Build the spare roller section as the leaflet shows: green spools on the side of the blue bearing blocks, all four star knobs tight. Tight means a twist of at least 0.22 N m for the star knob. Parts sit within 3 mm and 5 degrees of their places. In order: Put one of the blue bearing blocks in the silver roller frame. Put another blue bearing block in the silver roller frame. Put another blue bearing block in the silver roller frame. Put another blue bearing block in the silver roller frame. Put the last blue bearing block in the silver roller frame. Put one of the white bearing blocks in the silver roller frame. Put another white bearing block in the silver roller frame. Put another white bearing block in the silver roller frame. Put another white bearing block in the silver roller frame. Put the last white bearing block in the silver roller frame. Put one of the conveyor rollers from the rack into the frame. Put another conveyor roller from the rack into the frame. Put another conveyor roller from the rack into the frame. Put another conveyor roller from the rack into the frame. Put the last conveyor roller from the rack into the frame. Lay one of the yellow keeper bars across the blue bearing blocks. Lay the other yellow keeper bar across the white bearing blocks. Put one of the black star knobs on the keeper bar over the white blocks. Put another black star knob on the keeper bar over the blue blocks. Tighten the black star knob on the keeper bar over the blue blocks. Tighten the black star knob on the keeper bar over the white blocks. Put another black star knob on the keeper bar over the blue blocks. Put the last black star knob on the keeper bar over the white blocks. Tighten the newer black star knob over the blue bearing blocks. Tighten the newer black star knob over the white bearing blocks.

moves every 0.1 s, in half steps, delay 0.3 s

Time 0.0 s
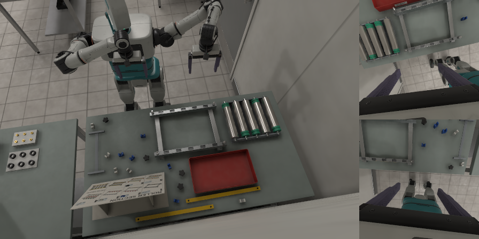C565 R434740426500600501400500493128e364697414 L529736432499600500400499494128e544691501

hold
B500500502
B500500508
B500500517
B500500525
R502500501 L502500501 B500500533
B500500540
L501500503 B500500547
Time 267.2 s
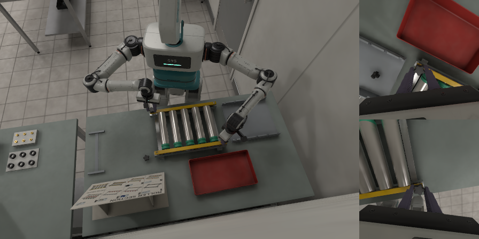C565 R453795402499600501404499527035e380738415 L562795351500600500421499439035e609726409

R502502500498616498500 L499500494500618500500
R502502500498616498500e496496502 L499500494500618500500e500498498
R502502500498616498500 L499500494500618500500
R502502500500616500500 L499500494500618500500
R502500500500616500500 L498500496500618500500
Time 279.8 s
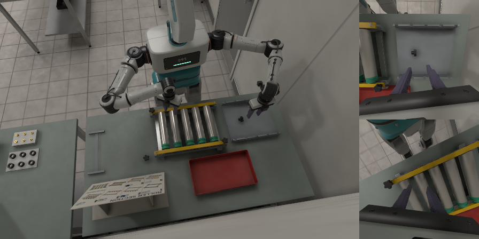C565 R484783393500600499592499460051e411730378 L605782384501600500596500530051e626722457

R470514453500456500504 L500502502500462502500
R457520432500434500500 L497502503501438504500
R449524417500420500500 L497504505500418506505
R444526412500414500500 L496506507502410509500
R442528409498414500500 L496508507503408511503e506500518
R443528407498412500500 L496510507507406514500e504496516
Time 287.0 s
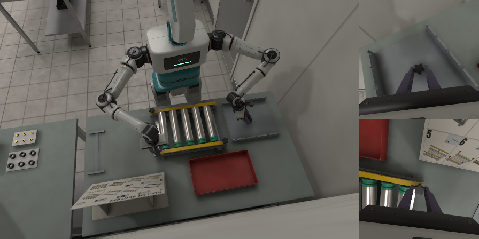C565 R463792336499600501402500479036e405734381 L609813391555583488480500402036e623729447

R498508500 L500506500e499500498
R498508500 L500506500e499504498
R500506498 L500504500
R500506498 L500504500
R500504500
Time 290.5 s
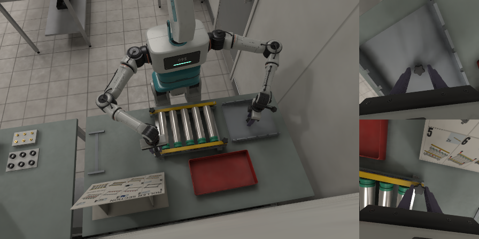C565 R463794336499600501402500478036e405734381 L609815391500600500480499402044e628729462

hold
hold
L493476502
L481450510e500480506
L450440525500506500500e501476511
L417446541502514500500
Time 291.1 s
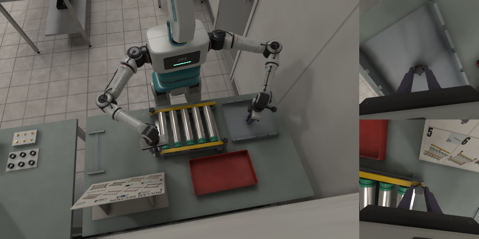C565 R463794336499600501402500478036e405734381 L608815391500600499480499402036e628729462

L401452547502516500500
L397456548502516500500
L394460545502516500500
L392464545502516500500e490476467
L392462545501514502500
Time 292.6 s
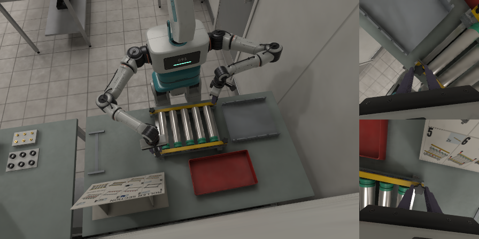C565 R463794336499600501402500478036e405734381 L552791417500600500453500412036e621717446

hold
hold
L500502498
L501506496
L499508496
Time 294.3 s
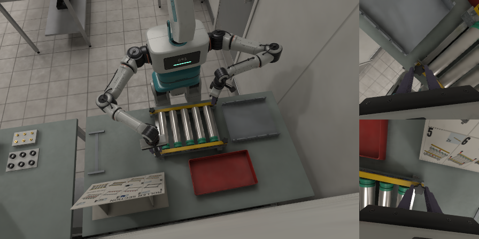C565 R463794336499600501402500478036e405734381 L552794417500600499453499412036e621718446

R500502498500614500500e498496501 L499500498500614500500
R500502498498614500500 L499500498500616500500
R500502498500616500500 L499500498500616500500
R500500498500616500500 L499500498500614500500
R499500498498616500500 L496500499500614500500e499502498
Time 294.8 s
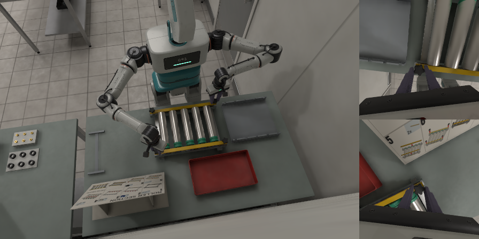C565 R464794336500600501416500554036e405735381 L552794417500600500405500470036e621719446

R500500500500614500500 L496500499500616500500
R500502500500614500500 L496500499500616500500
R500502500500616500500 L496500499500616500500e500502498
R500502498500616500500 L496500499500616500500
R498502500500614500500 L496500501500616500500
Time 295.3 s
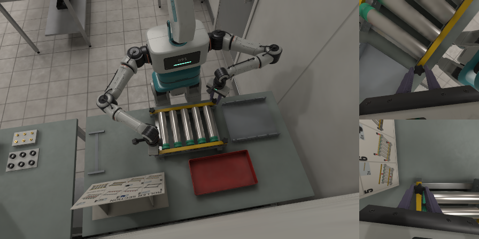C565 R464794335501600500520500598036e405736381 L553794417500600501436499577036e621721446

R498500500500614500500 L496500501502616500500
R498502500500616500500 L496500501501616502500e498500500
R500502500500616500500 L498500501501616502500
R500502500500616500500 L498500501502616500500
R498502500500616500500 L498500501502614500500
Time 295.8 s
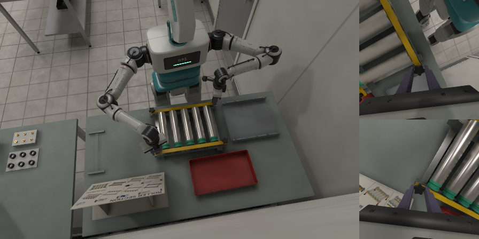C565 R464794334501600499596500528036e405737381 L553794417501600501537499593036e621722445

R498502500500614500500e500498500 L498500500502614500500e499502498
R500502500500614500500 L498500501502616500500
R500502500500616500500 L498500501502616500500
R500502500500616500500 L500500500502616500500e500498500
R500502500500616500500 L500500500500616500500
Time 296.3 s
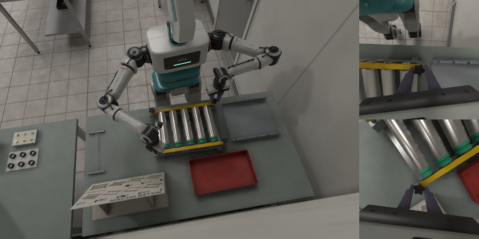C565 R463794334499600499569500428036e405737381 L553794416501600500599499511036e621723445

R500502500500608500514 L500500500500606500515
R500502500500566500511 L500500500502566500511
R500502500500522500500 L500498500500524500500
R500500498500504500500
R500498500500492500500 L500500500500492500500
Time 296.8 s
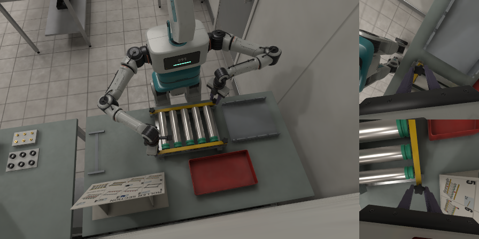C565 R463794335499600500480500402036e405739381 L552794416500600499567499426036e621723446

R502496500500450500500 L498502500500450500500
R502496500500408500500 L499502498500406500500
R502498499500388500500 L500500498500388500500e498490500
R500500500500384500500 L500498500500386500500
R500500500500384500500 L500498500500384500500
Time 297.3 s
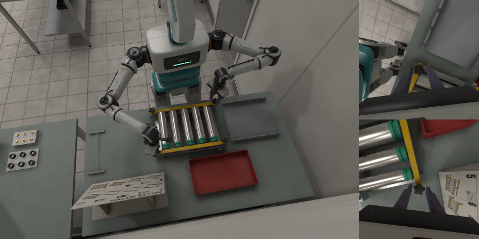C565 R463794335499600500496500400047e405738381 L552794416501600499577499436047e621724445

R500500500500384500500 L500500500500384500500
R500500500500384500500 L500500500500384500500
R500500500500386500500 L500500500500384500500e498494500
R500500500500386500500 L500500500500384500500
R500500500500384500500 L500500500500384500500
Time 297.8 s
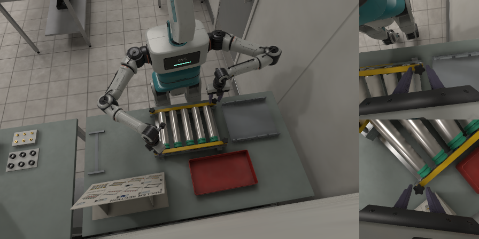C565 R464794335499600499581500441047e405738381 L552794416501600500596499529047e621723445

R499500498500384500500 L500500502500384500500e496492499
R499498498500384500500 L500500502500386500500
R500500500500384500500 L500500500500386500500
R500502500500384500500 L500500500500384500500e498492500
R500500500500384500500 L500500500500384500500
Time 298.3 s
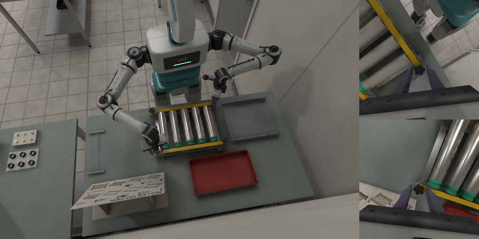C565 R464794335500600499584500554047e405736381 L553794417500600501507499600047e621721446

R500500500500386500500 L500500500500384500500
R500500502500386500500 L500500500502384500500
R500500500500384500500 L500500500502384500500e497496497
R500500500502384500500 L500500500500384500500
R500500500502384500500 L500502500500384500500
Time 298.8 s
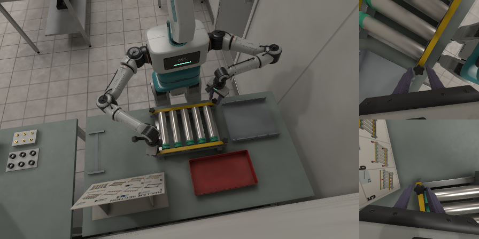C565 R464794335501600500491500600047e404736381 L552794417500600500415499552047e621720446

R502500500500384500500 L500502500500386500500e498492500
R500500500500384500500 L500500500500386500500
R498500500500384500500 L500498500500384500500
R500500500500384500460e498490500 L500500500500384500460e500494500
R500500500500384500460 L500500500500384500460
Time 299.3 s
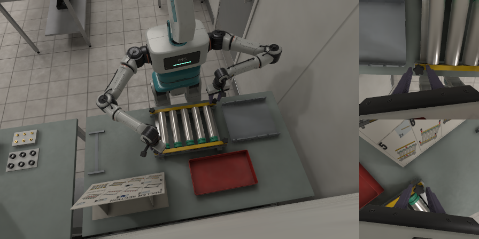C565 R464794335500600501412500548047e405735381 L552794417499600500409499458047e621719446

R500500500500394500460 L500500500500392500460
R500500500500434500460 L500500500500432500500
R500500500500476500500
L500500498500496500463
L500500498500500500500
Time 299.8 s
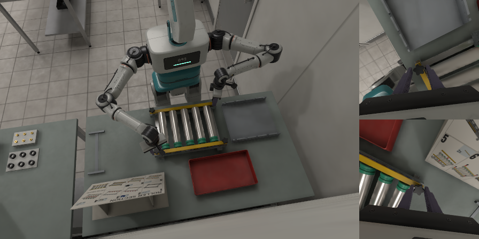C565 R463794335499600501419500441035e405734381 L551794417500600500499500400043e621718445

hold
hold
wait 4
R500500500500548500500 L500500498500550500500e500498500
R500500500500598500500 L500500498500598500500
R500500500500614500500 L500500498500614500500
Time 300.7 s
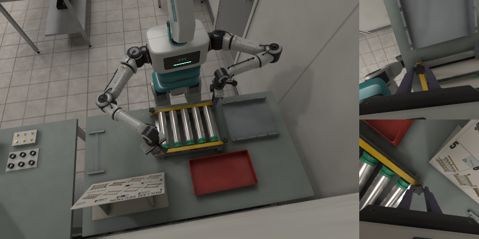C565 R463794335499600501422500437035e405734381 L552794417500600500504500400036e621718445

R500500500500614500500 L500500498500616500500e502504500
R500500500500616500500 L500500498500618500500
R500500500500616500500 L500500498500618500500e500502500
R500500500500616500500 L499500498500618500500
R500500500500616500500 L499500498500618500500
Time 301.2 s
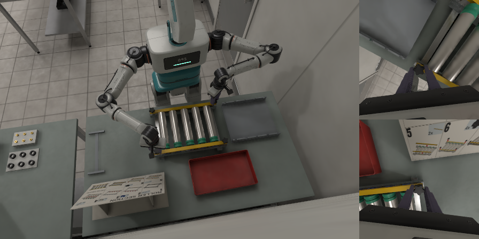C565 R463794336500600501402500522035e404734381 L552794417500600500424500435036e621719445

R500500500500616500500 L499500498500618500500e502502500
R502500499500616500500 L499500498500618500500
R502500499500616500500 L499500498500618500500
R502500500500616500500 L499500498500618500500e502502500
R500500498500616500500 L499500498502618500500
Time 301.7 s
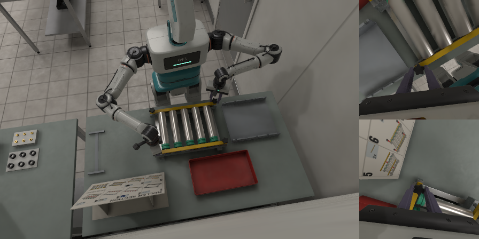C565 R464794336501600500475500597035e404735381 L552794418500600500407500537036e621720446

R500500498500616500500 L496500499500618500500
R500500498500616500500 L496500499500618500500
R500500498500616500500e500496500 L496500499502618500500e500500498
R500500498500616500500 L496500499500618500500
R500500498500616500500 L496500501502618500500
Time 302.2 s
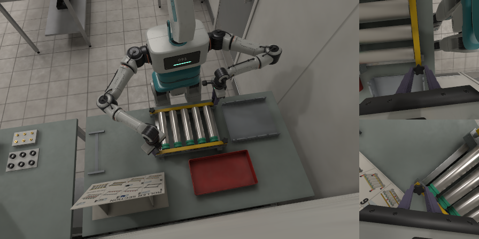C565 R464794335501600499581500558035e405737381 L553794417501600501502499600036e621722446

R499500498500616500500 L498500501502618500500e502500500
R499500498500616500500 L498500501502618500500
R499500498500616500500 L498500501502618500500
R499500498500616500500 L498500500502616500500
R499500498500616500500 L498500500502616500500e499502498
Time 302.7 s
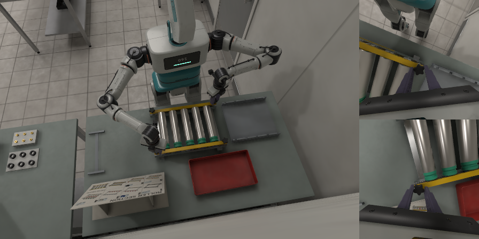C565 R464794335500600499593500464035e405737381 L553794416501600500584499554036e621722446

R499500498500616500500 L500500500502616500500
R498500500500616500500 L500500500500616500500
R498500500500608500514 L500500500500608500514e500500500
R498500500500566500512 L500500500500568500511
R498500500500524500500 L500500500500524500500
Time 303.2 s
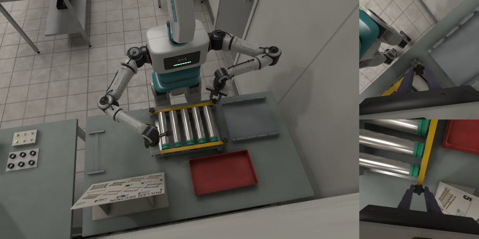C565 R463794335499600500500500400035e405739381 L552794416501600499580499440036e621724445

hold
hold
hold
R500500500500492500500 L500500500500492500500
R502500500500450500500 L500500500500452500500
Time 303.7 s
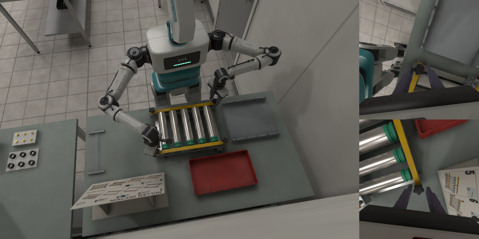C565 R463794335499600500470500405047e405739381 L552794416500600499558499419047e621723445

R501500502500408500500 L500500500500408500500
R501500502500388500500 L500500500500388500500
R500500500498384500500 L500502500500384500500e498492500
R500500500498384500500 L500502500500384500500
R500500500500384500500 L500500500500384500500
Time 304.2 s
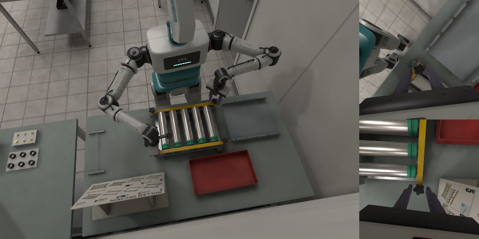C565 R463794335499600500527500404047e405738381 L552794416501600500593499464047e621724445

R500500500500384500500 L500498500500384500500
R500500500500384500500 L500500500500384500500e498492500
R498500500500386500500 L500500500500386500500
R500500500500386500500 L500500500500386500500
R500500500500384500500 L500500500500384500500
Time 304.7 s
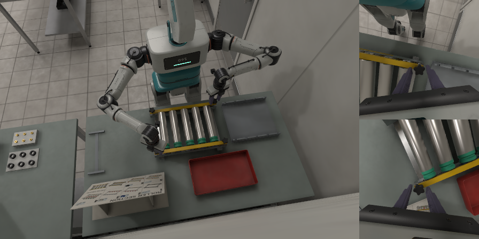C565 R464794335500600499598500481047e405737381 L553794416500600501575499567047e621722446

R500498500500384500500 L500500500500384498500e500492498
R500498500500384500500 L500500500500384498500
R500500500500384500500 L500500500500384500500
R502500499500384500500 L500500498500384500500e500496500
R502500500500384500500 L500500500500384500500
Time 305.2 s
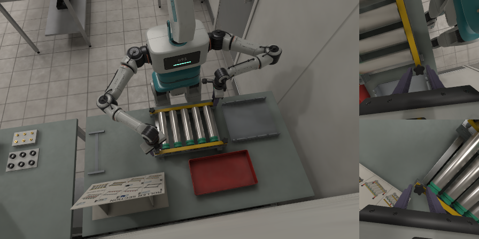C565 R464794335501600500563500578047e405736381 L553794417500600501475499597047e621721445

R500500500500384500500 L500500500500384500500
R498502500500384500500 L500500500500386500500e498494500
R500500500500386500500 L500498500500386500500
R500500500500386500500 L500498500500384500500
R500500500500384500500e500490500 L500500500500384500500e501492502
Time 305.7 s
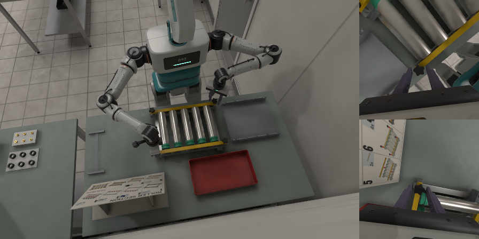C565 R464794335501600500469500595047e405736381 L552794417500600500406500533047e621721445

R500500500500384500500 L500500500500384500500
R500500500500384500500 L500500500500384500500
R500500502500384500460 L500500500500384500460
R500500500500384500460 L500500500498384500460e498494500
R500498500500392502460 L498500500498392500460
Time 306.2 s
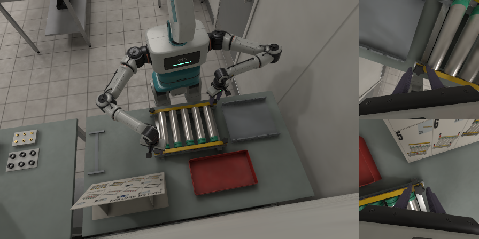C565 R463794335500600501400500506047e404734381 L552794417500600500435500424047e621719445

R500498500500434502500 L498500500500434500500
R500500500500476500500 L500500500500476502500
R499500498500496500464 L500500498500496502490
L500500498500500500490
L500500498500502500490
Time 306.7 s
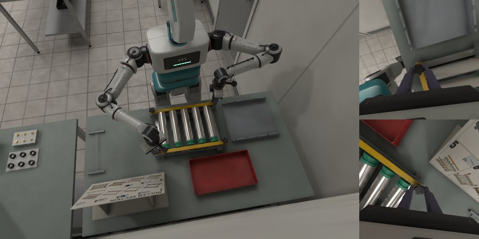C565 R463794335499600501423500437035e405734381 L551794417500600499503499400036e621718445

hold
hold
R499502498500550500500 L500500498500548500500
R499502498500598500500 L500500498500596500500e500500500
R500502498500616500500 L500500498500616500500
R500502498500618500500 L500500498500618500500
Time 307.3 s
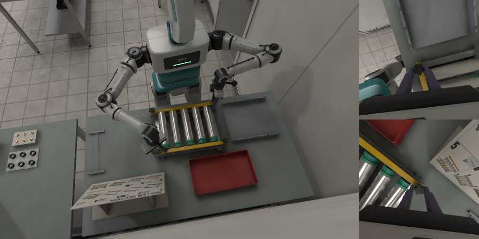C565 R463794335499600501420500440035e405734381 L551794417500600499499499400036e621719445

R500504498500616500500 L501500496500618500500e500502500
R500504498500616500500 L501502496500618500500
R500504498500616500500 L501500496500618500500
R500504498500616500500 L501500496500616500500
R499504498500616500500 L499500496500616500500e499500498
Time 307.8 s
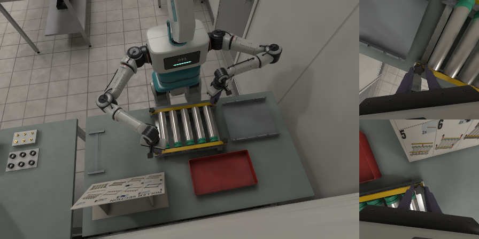C565 R464794335500600501410500543035e405735381 L552794417499600500412499453036e621720446

R499504498500616500500 L499500496500618500500
R499504498500616500500e498500501 L499500496500618500500
R499504498500616500500 L499500498500618500500
R499502498500616500500 L499500498500618500500e502500500
R498502500500616500500 L499500498500618500500
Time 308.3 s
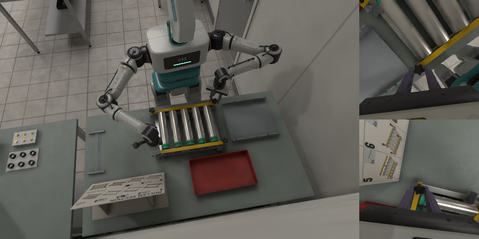C565 R464794335501600500497500600035e405736381 L553794418500600501418499557036e621721446

R498502500500616500500 L499500498500618500500
R498502500500616500500 L498500500500618500500
R498502500500616500500 L498500500500618500500e502502500
R498502500500616500500 L498500500500616500500
R498502500500616500500 L498500500500616500500
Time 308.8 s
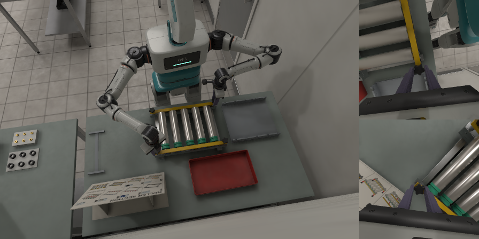C565 R464794335501600500581500558035e405736381 L553794417501600501502499600036e621722446

R498502500500616500500 L498500500502616500500e499500498
R498502500500616500500 L498500500502616500500
R500502500500616500500e500500500 L500500500500616500500
R500502500500616500500 L500500500500616500500
R500502500500616500500 L500500500500616500500
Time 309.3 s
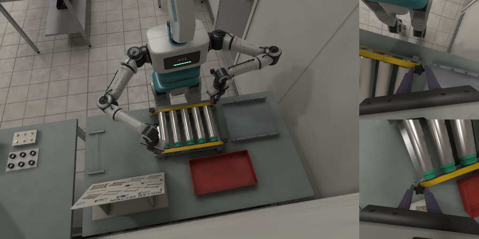C565 R463794335500600499589500454035e405738381 L553794416501600500590499543036e621723446

R500502500500616500500 L500500500500616500500e498496500
R500502500500608500514 L500500500500608500514
R500502500500568500512 L502500500500566500511
L502500500500524500500
hold
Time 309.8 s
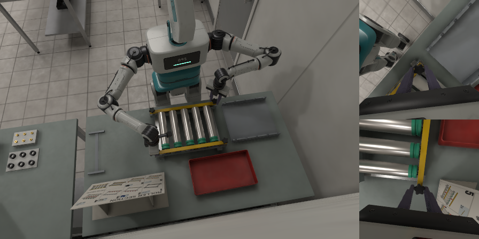C565 R463794335499600500500500400035e405739381 L552794416500600499580499440036e621723445

R502500500500500500500
hold
R500498500500492500500 L500500500500490500500
R500500498500450500500 L498500500500450500500
R500500498500408500500 L498500500500408500500
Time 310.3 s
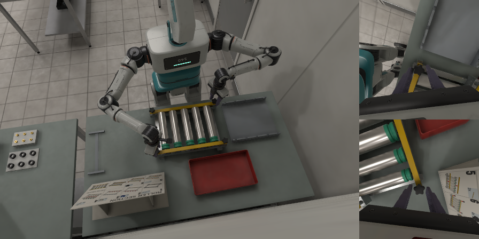C565 R463795335499600500470500405047e405739381 L552794416500600499558499419047e622724446

R500500498500388500500 L500500500500388500500
R499500498500384500500 L500500500500384500500e498492500
R498500500500384500500 L500500500500384500500
R498500500500384500500 L500500500500386500500
R500500500500384500500 L500500500500384500500
